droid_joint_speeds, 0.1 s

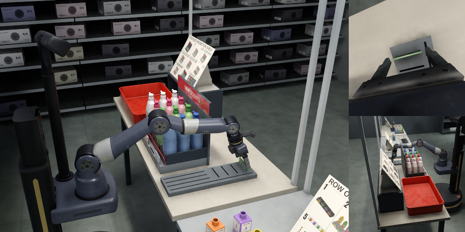R joints 10 68 24 4 68 -12, 790 -111 842, 35 1 -94, 2 -100 -1, 96. Torso joints 372. Base. Camera 19 -1450 1799, 27 86 -43, 95 -30 -1

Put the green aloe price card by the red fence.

[-0.01, 0.12, -0.08, 0.00, -0.05, 0.01, 0.13, 0.000, 0.000, 0.000, 0.00]
